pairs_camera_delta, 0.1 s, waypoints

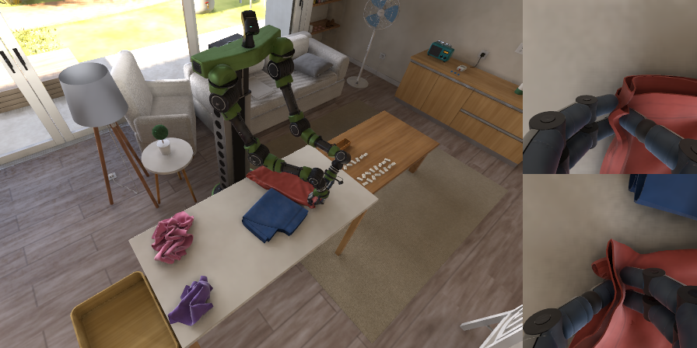R 318 177 1662, -18 62 76, -94 -35 6, 1, tips 0 -1 144, 12 17 146, -12 17 146. L 401 86 1718, -5 66 75, -76 46 -46, 0, tips 0 16 143, 12 -2 146, -12 0 146. Base. Camera 2140, 5 -66 -75

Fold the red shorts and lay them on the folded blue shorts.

R: position x=+0 y=-6 z=-8 rotation rx=+0.0 ry=+0.2 rz=-0.2 grip=-1 thumb thumb_x=+0 thumb_y=+27 thumb_z=-20 index index_x=+0 index_y=-26 index_z=-11 middle middle_x=+0 middle_y=-27 middle_z=-12 | L: position x=+1 y=-4 z=-5 rotation rx=-0.2 ry=-0.8 rz=-0.5 thumb thumb_x=+0 thumb_y=-29 thumb_z=-16 index index_x=+0 index_y=+23 index_z=-14 middle middle_x=+0 middle_y=+24 middle_z=-16 | base forward=+0 left=+0 turn_left=+0.0
